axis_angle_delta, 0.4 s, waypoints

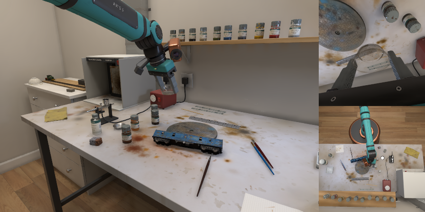R 607 -420 165, 24 -35 -90, 81 58 -1, 64. Camera -163 -304 332, 95 -9 -29, -11 -99 -2

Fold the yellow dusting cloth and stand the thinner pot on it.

position: 4.6 10.0 -0.1; rotation: 0.44 -0.41 -0.80 1.1; gripper: 6.2
